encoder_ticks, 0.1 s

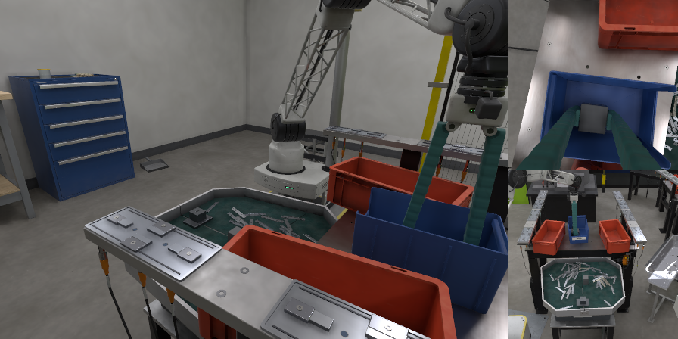R joints -49 39 75 -1 67 45, 691 720 153, 0 -1 -100, 8 -100 1, 69. Torso joints 180. Camera 1304 721 510, -75 -56 -36, -61 80 1
1485,2491,2896,2038,2814,2564,69,180

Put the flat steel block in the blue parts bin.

1485,2491,2897,2038,2814,2564,86,180
